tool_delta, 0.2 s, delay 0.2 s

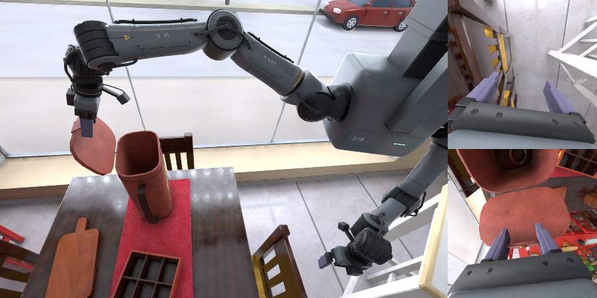R -380 436 470, -33 94 -9, 27 0 -96, 54. L 446 776 181, 0 100 0, 99 0 -11, 94. Base. Camera 1700, 5 74 68, 100 -7 0

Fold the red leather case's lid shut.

R546500481500510500497 L500500500 B500500500
